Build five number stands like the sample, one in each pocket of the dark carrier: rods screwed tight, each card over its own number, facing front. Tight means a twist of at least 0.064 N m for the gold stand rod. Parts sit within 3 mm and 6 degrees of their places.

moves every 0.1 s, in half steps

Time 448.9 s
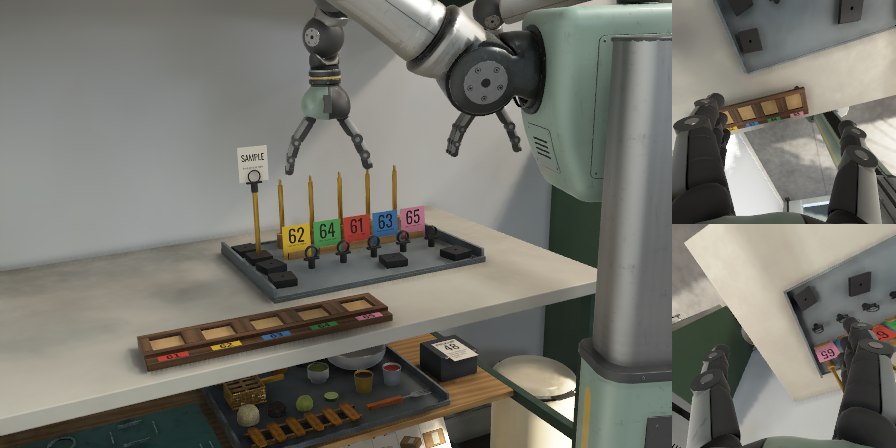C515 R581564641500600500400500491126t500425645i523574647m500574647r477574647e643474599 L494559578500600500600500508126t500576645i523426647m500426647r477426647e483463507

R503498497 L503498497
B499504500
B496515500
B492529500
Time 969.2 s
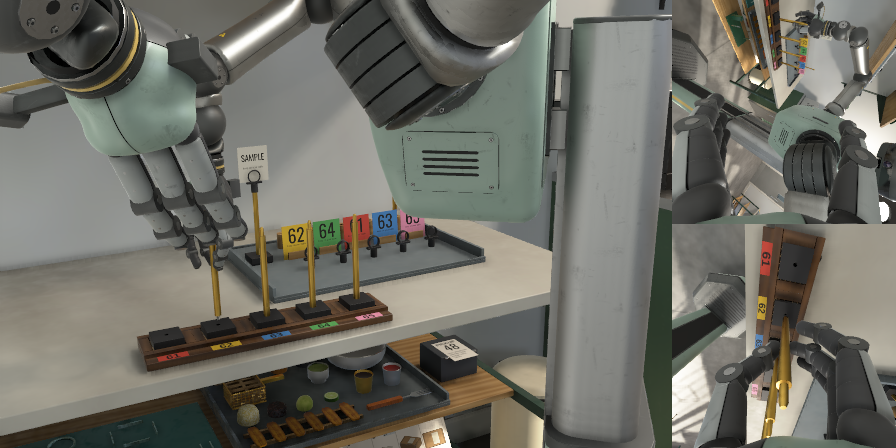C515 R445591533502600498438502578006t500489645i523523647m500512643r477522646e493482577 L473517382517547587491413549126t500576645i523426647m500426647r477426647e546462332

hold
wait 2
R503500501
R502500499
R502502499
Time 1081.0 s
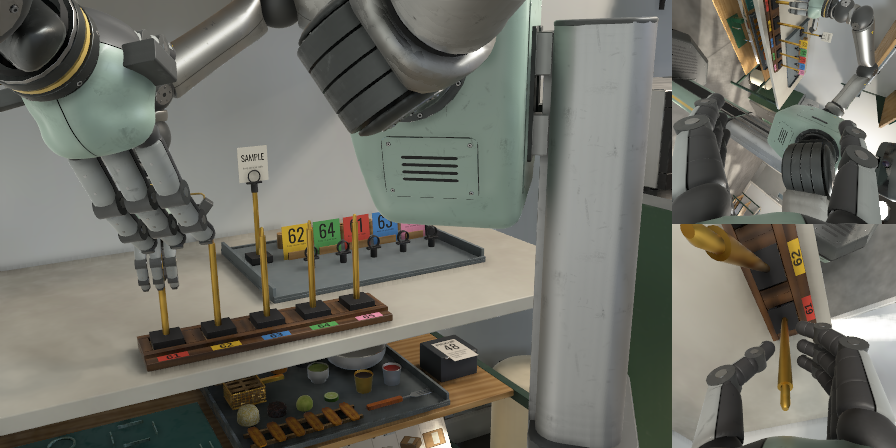C515 R423595524500600500526500404025t500480645i523522646m500523646r477522646e476484560 L467517380517547587492413549126t500576645i523426647m500426647r477426647e540464330

R501500502500394500500e497500499
R501500502500394500500e499508503
R503500501500394500500
R503500501500394500500e499500498
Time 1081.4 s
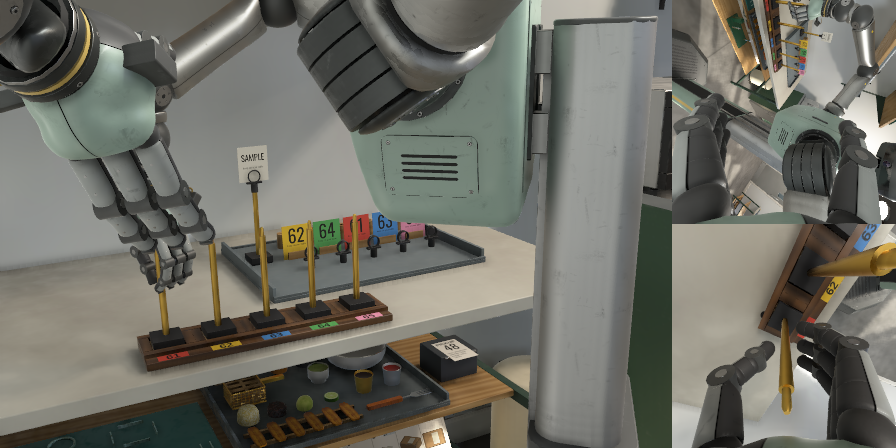C515 R423595524500600500588500452025t500480645i523522646m500523646r477522646e476483559 L467517381518547587492413549126t500576645i523426647m500426647r477426647e540463330

R502496499500394500500
R504498498500394500500e500502500
R504498498498392501500
R504500500498394501500e501506502
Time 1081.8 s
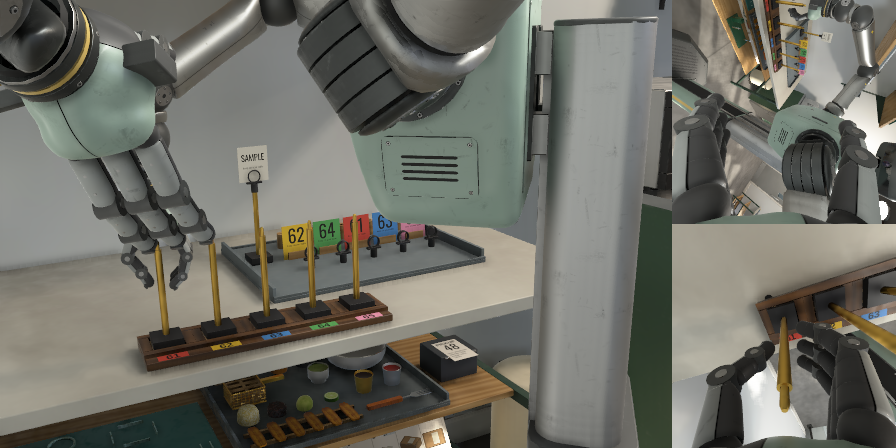C515 R423595523500600499596500529025t500480645i523522646m500523646r477522646e476483559 L467517381517547587492413549126t500576645i523426647m500426647r477426647e540463330

R502498499501394502500
R503498501501394502500e498504501
R503496501500392500500e498504501
R504500500500394500500e498506501
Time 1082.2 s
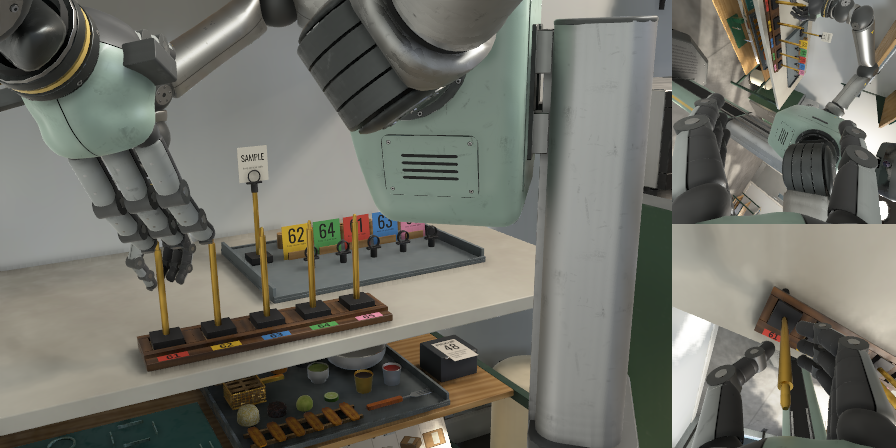C515 R423595523500600500546500589025t500480645i523522646m500523646r477522646e476483560 L467517381517547587492413549126t500576645i523426647m500426647r477426647e540463330

R504500500500394500500
R504498500500392500500e499500498
R504498500500396500500
R503498503500410500500
